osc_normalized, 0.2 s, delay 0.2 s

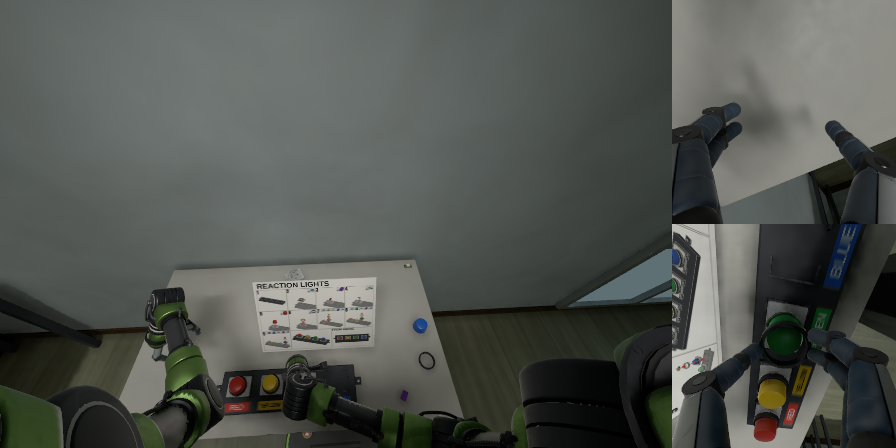R 266 96 90, 0 0 -100, -97 -26 0, 49, tips 0 -33 145, 12 34 146, -12 33 146. L 395 517 101, 0 0 -100, -79 61 0, 93, tips 0 55 145, 12 -55 147, -12 -54 146. Base. Camera 111 -3 1025, 66 -4 -75, -6 -100 0

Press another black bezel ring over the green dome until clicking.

[-0.003, -0.003, -0.104, 0.000, 0.000, 0.000, 0.46, 0.000, 0.000, 0.000, 0.000, 0.000, 0.000, 0.000, 0.000, 0.000, 0.000, 0.000, 0.000, 0.000, 0.000, 0.000, -0.48, 0.000, 0.000, 0.000, 0.000, 0.000, 0.000, 0.000, 0.000, 0.000, 0.000, 0.000, 0.000]
